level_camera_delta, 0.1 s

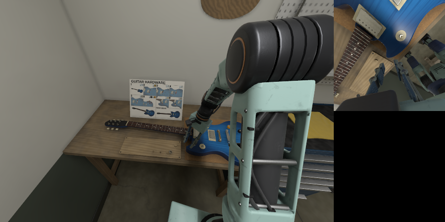R 127 578 379, -23 97 -12, 70 8 -71, 35. Base. Head 15 42. Camera 688, 0 67 74, 100 0 0

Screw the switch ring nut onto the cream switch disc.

R484502498496514504500 B500500500
